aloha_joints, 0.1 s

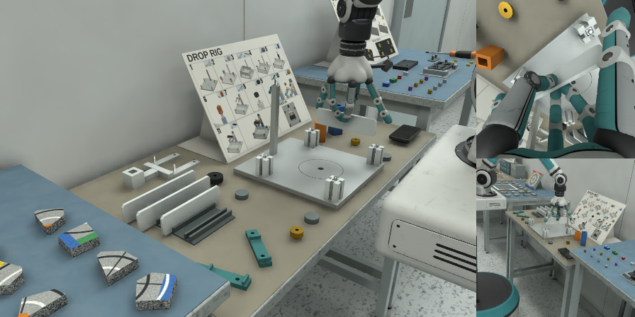R joints 38 22 113 0 44 -126, 438 -299 130, 0 0 -100, 4 100 0, 2, tips 0 -8 146, 97 -31 142, 6 8 147, -5 7 147, -89 -29 145. Torso joints 625. Base. Camera 36 642 471, 56 -71 -42, -79 -62 0
[0.670, 0.391, 1.977, 0.003, 0.774, -2.205, 0.01, 0.000, -0.008, 0.146, 0.097, -0.031, 0.142, 0.006, 0.008, 0.147, -0.005, 0.007, 0.147, -0.089, -0.029, 0.145, 0.625, 0.000, 0.000, 0.000]

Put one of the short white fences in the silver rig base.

[0.681, 0.428, 1.946, 0.001, 0.771, -2.237, 0.07, 0.001, 0.014, 0.130, 0.100, -0.032, 0.140, -0.007, -0.008, 0.134, 0.009, -0.013, 0.130, -0.090, -0.029, 0.145, 0.626, 0.000, 0.000, 0.000]
